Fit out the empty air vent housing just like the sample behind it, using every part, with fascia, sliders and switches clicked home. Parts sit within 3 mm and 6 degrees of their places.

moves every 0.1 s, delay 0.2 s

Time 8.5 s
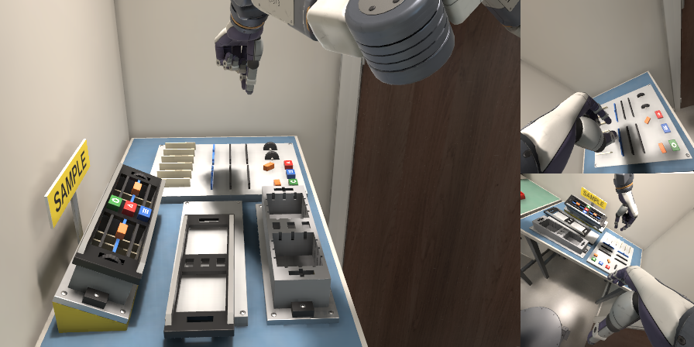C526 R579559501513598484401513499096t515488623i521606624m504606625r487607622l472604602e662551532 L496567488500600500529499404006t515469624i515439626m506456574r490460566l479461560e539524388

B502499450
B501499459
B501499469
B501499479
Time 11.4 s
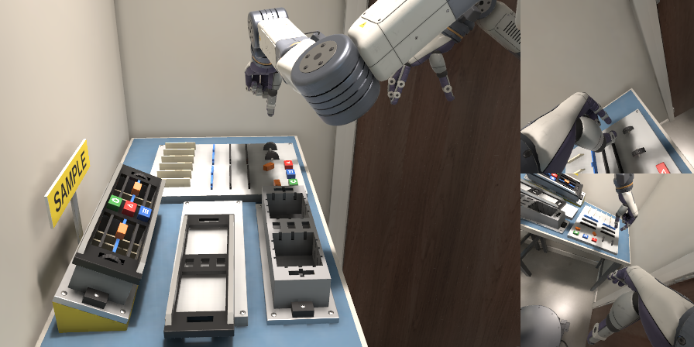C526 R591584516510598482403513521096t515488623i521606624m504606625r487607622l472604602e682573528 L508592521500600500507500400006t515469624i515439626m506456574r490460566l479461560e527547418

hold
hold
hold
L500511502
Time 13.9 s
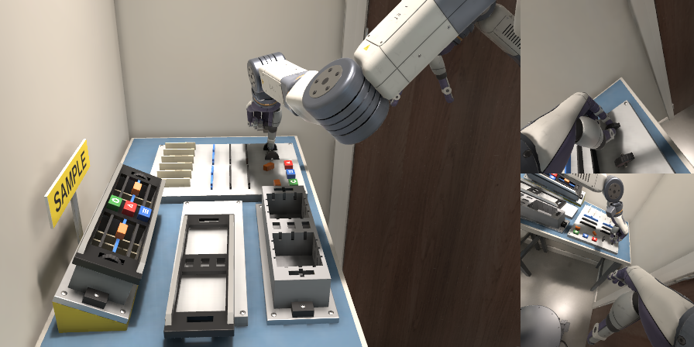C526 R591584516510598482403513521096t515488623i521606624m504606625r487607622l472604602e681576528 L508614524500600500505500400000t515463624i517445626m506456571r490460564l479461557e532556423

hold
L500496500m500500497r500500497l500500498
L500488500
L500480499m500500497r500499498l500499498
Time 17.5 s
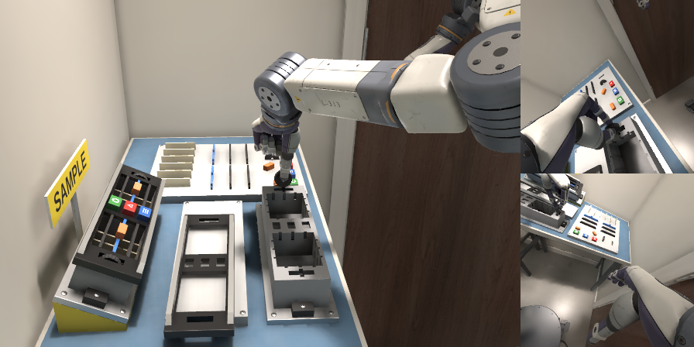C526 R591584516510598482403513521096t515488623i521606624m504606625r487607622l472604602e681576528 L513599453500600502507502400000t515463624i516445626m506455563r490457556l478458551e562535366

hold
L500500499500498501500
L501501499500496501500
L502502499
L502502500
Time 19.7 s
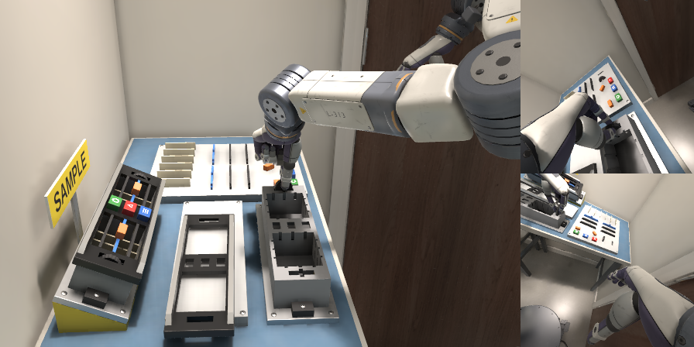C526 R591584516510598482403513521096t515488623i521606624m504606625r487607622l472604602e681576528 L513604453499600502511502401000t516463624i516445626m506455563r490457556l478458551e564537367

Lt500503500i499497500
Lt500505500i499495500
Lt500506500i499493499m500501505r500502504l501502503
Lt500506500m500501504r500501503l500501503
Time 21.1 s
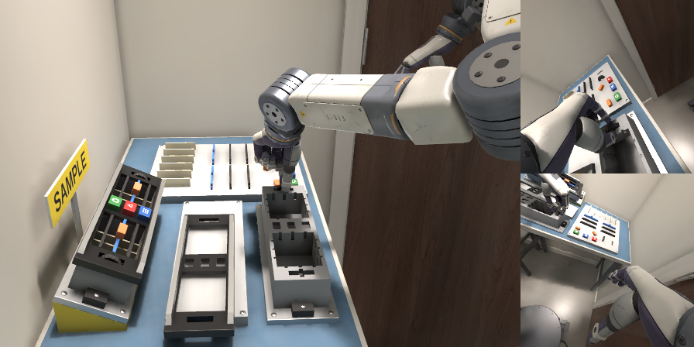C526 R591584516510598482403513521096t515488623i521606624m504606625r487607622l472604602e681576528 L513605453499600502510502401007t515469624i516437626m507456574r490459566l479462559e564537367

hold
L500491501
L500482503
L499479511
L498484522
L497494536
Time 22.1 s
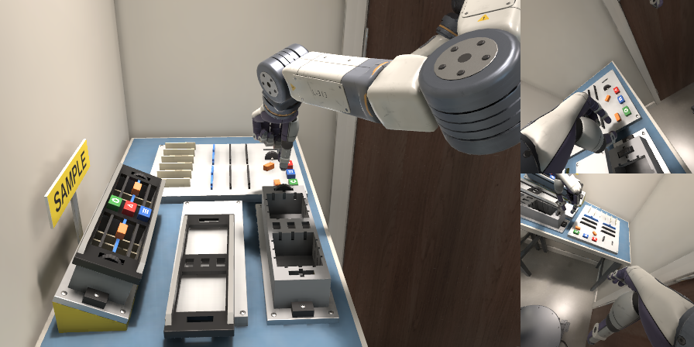C526 R591584516510598482403513521096t515488623i521606624m504606625r487607622l472604602e681576528 L512598466500600502510502401007t515469624i516437626m507456574r490460566l478461559e554538372

L496509556500501501500
L496510556500502500500e483529549
L496510554e489530551
L497510549500501500500
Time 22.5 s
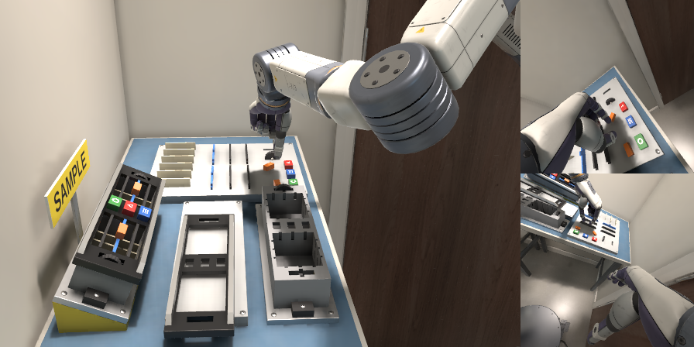C526 R591584516510598482403513521096t515488623i521606624m504606625r487607622l472604602e681576528 L510602488500600501508501400007t515469624i516437626m507456574r490460566l478461559e541545388

L498510540500501500500
L499513525
L500517512
L500518503
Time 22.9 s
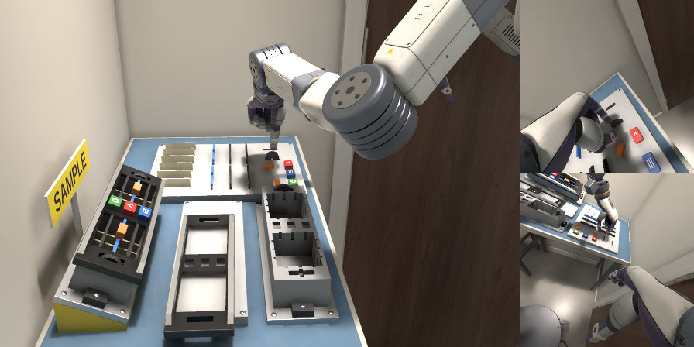C526 R591584516510598482403513521096t515488623i521606624m504606625r487607622l472604602e681576528 L509606507500600500506500400007t515469624i516437626m507456574r490460566l478461559e537555407

L500516500
L500510500
hold
hold
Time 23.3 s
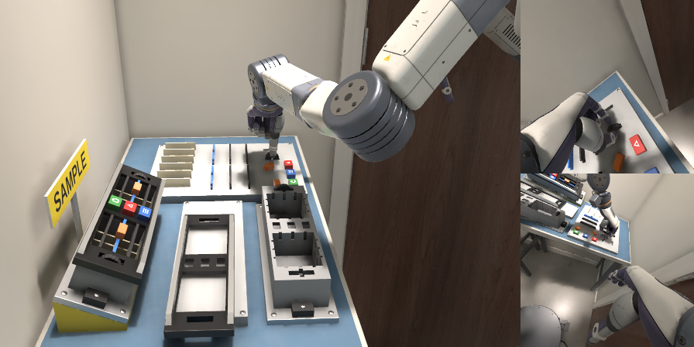C526 R591584516510598482403513521096t515488623i521606624m504606625r487607622l472604602e681576528 L509613510500600500506500400007t515469624i516437626m507456574r490460566l478461559e538558411

Lt500496501i501506500
hold
Lt500495500i501507500
Lt500494500i500506500
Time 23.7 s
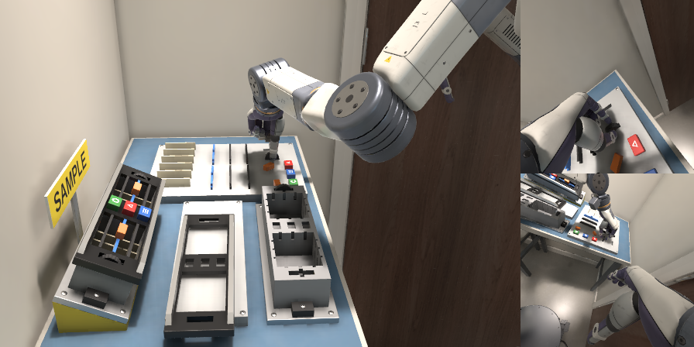C526 R591584516510598482403513521096t515488623i521606624m504606625r487607622l472604602e681576528 L509614510500600500506500400004t515467625i516440626m507456574r490460566l478461559e539558411

Lt499494499i500506499
Lt500496499
Lt501492497i502509496m500500498r500500498l501500499
Lt502487495i503514494m500500497r500500497l501500497
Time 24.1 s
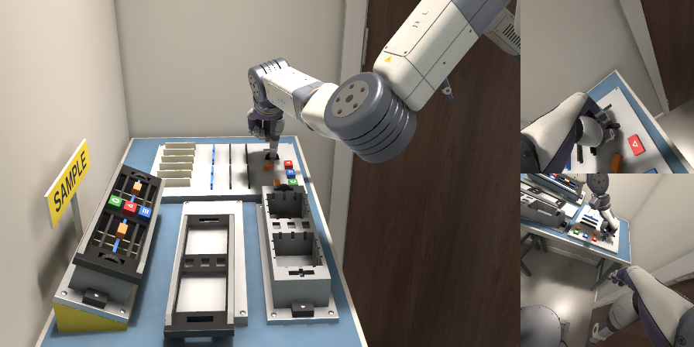C526 R591584516510598482403513521096t515488623i521606624m504606625r487607622l472604602e681576528 L509614510500600500506500400000t515464625i516445627m507456574r490460566l478461559e539558411

Lt501486495m500500497
Lt501487495m500500497r500500497l501500497
Lm500500497r500500497
Lt501488496m500500497l500500498
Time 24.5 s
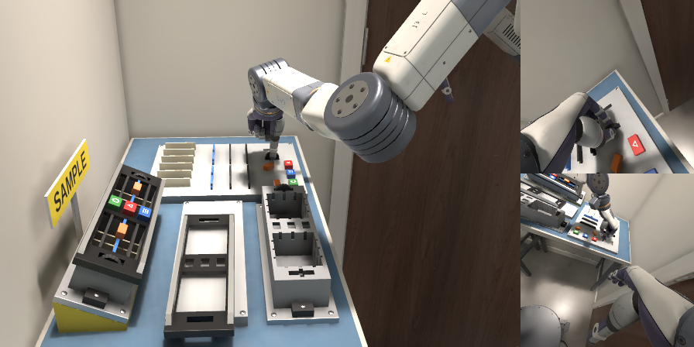C526 R591584516510598482403513521096t515488623i521606624m504606625r487607622l472604602e681576528 L509614510500600500506500400000t515463624i517445626m507456571r490460563l479461557e539558411

Lm500500497r500500497l500500498
hold
L500495500m500500497r500500497l500499498
L500487500
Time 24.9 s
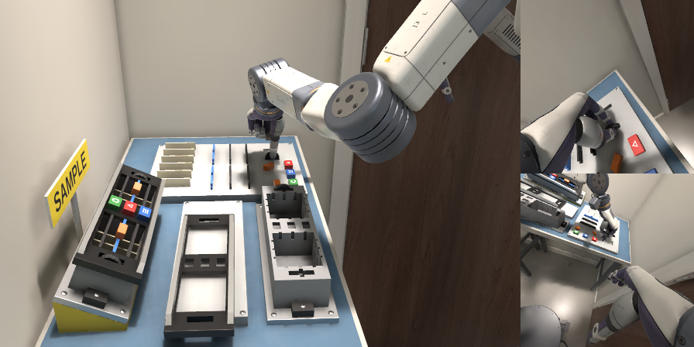C526 R591584516510598482403513521096t515488623i521606624m504606625r487607622l472604602e681576528 L509614510500600500506500400000t515463624i517445626m507456567r491460560l479461554e539558411

L500478500
L500474500i501513495m500499498r499499499l500499499
L500472499
L500472498
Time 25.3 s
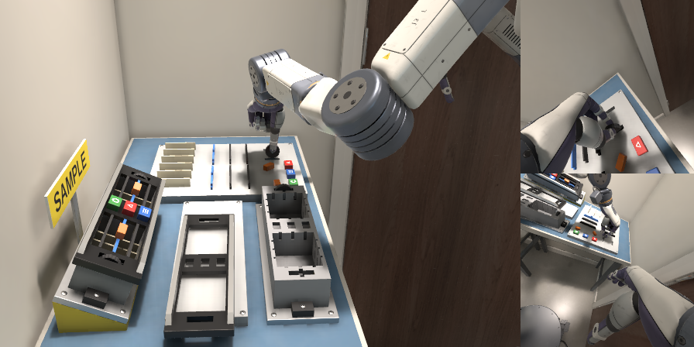C526 R591584516510598482403513521096t515488623i521606624m504606625r487607622l472604602e681576528 L509608510500600500506500400000t515463624i518445626m507456564r491460558l479460552e538557410

L500473494t503487496r500499499l500499499
L500477488
L501483483
L502490480r500498499
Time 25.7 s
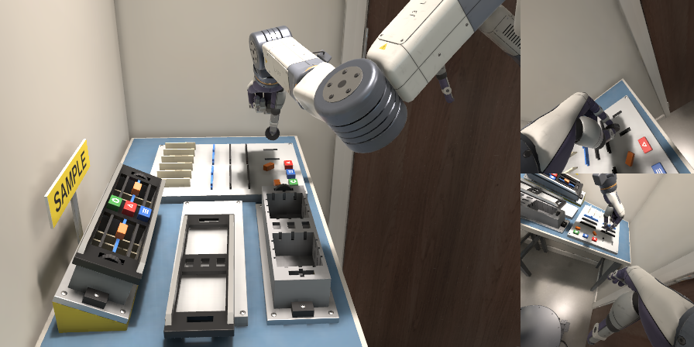C526 R591584516510598482403513521096t515488623i521606624m504606625r487607622l472604602e681576528 L509597509500600500506500400000t515463624i517445626m507455563r490459557l478458551e535553408

L501495483
L501499490
hold
hold
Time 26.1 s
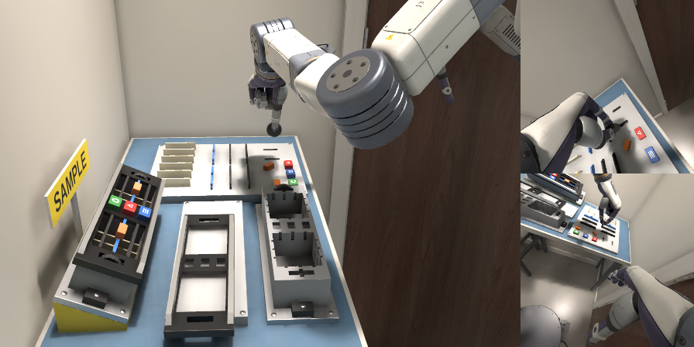C526 R591584516509598482403513521096t515488623i521606624m504606625r487607622l472604602e681576528 L510593502500600501506501400000t515463624i517445626m507455563r490457556l478458551e534549400

hold
L500500489
L501500477e507492479
L502500464e512486468
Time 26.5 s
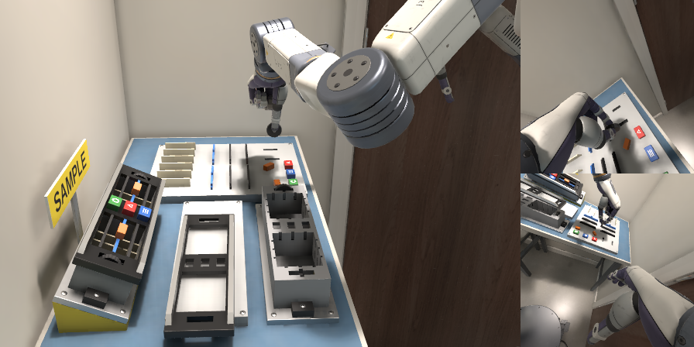C526 R591584516510598482403513521096t515488623i521606624m504606625r487607622l472604602e681576528 L510593502500600500506500400000t515463624i517445626m507455563r490457556l478458551e534548400

L503500456e516482462
L504501448e523479457
L504501443500499500500e531482456
L504501441
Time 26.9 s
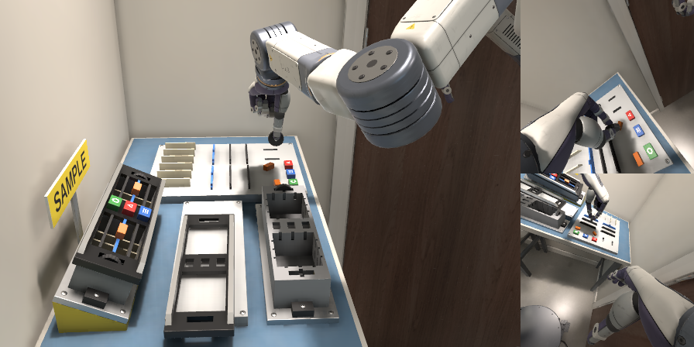C526 R591584516509598481403513521096t515488623i521606624m504606625r487607622l472604602e681576528 L510593487500600501506501400000t515463624i517445626m507455563r490457556l478458551e538543388

L504501441
L504501441500500500500
L504501440e551499476
L504501441e556513487
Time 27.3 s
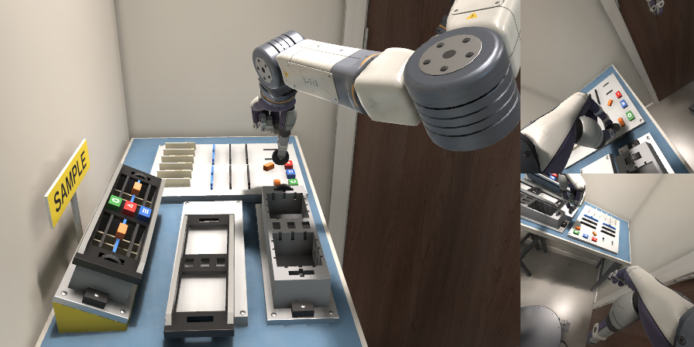C526 R591584516509598481403513521096t515488623i521606624m504606625r487607622l472604602e681576528 L512594463500600501507501400000t515463624i517445626m507455563r490457556l478458551e552537372

L504502440e559524498
L504502440500500500500e553522503
L504502441e544517505
L504502441e536515507
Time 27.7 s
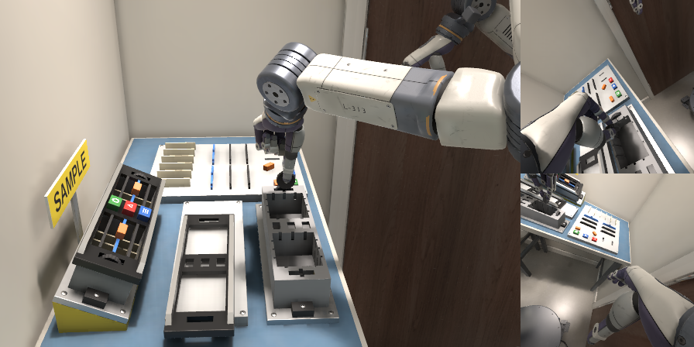C526 R591584516509598481403513521096t515488623i521606624m504606625r487607622l472604602e681576528 L513594439499600502507502400000t515463624i517445626m507455563r490457556l478458551e574540366

L504502442500499499500e528511506
L504502442e521503502
L504502441e515504504
L504502446e509503503
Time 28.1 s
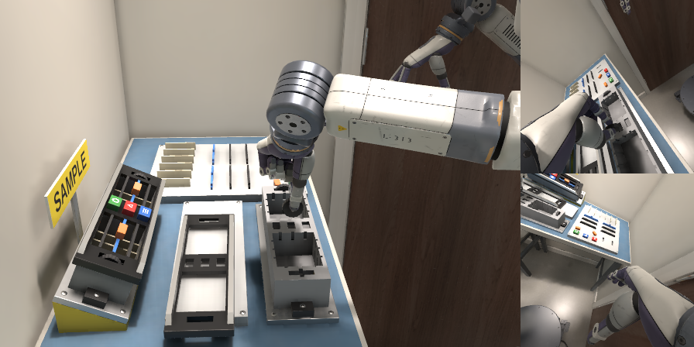C526 R591584516510598481403513521096t515488623i521606624m504606625r487607622l472604602e681576528 L515594416499600503508503400000t515463624i517445626m507455563r490457556l478458551e590546368

L503503452
L502509465
L501514477
L500511490
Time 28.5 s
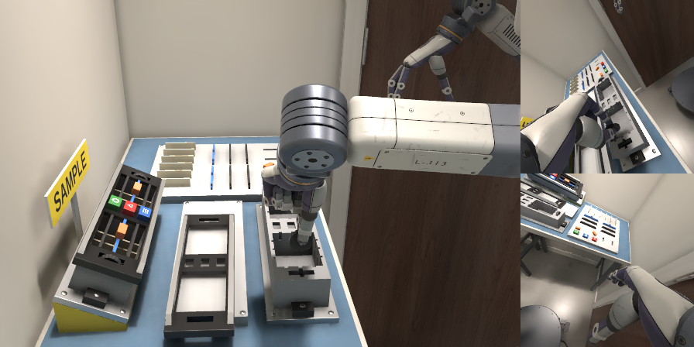C526 R591584516510598482403513521096t515488623i521606624m504606625r487607622l472604602e681576528 L516595395500600503508503400000t515463624i517445626m507455563r490457556l478458551e595546368

L500505497500500500500
hold
L500500501
hold
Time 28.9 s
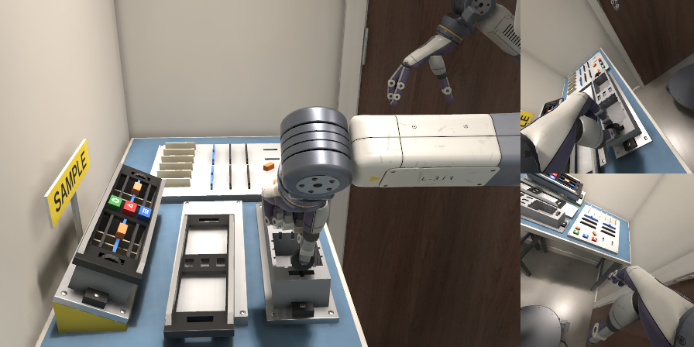C526 R591584516510598482403513521096t515488623i521606624m504606625r487607622l472604602e681576528 L516599391500600503508503400000t515463624i517445626m507455563r490457556l478458551e595546368

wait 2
L500500500499497500500
L500500501499494500500
L500501501499495499500
L500503500
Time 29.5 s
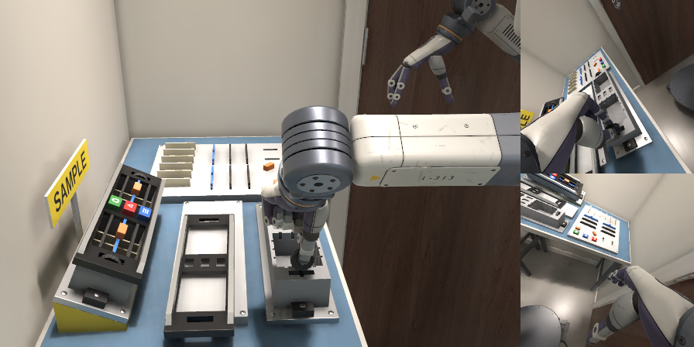C526 R591584516510598482403513521096t515488623i521606624m504606625r487607622l472604602e681576528 L516599391500600502510502401000t515463624i517445626m507455563r490457556l478458551e595546368

hold
L500503500
L500503500
L500503500
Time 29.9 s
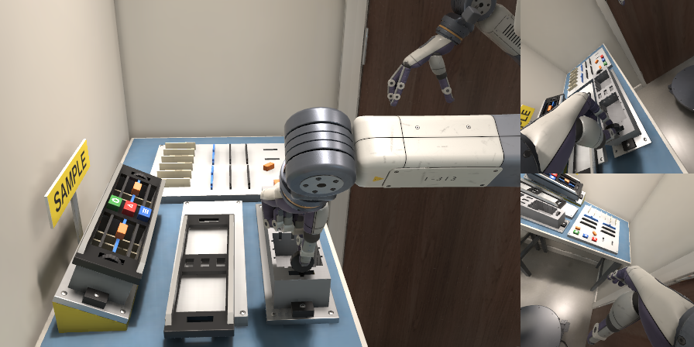C526 R591584516510598482403513521096t515488623i521606624m504606625r487607622l472604602e681576528 L516599391500600501514501401000t515463624i517445626m507455563r490457556l478458551e596547369

L500503500
hold
L500502500
hold
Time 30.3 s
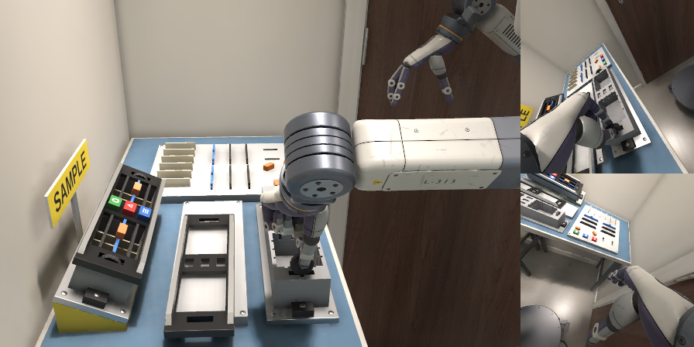C526 R591584516510598482403513521096t515488623i521606624m504606625r487607622l472604602e681576528 L516600391500600501513501401000t515463624i517445626m507455563r490457556l478458551e596547369

hold
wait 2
L500503500
L500507500
L500509500
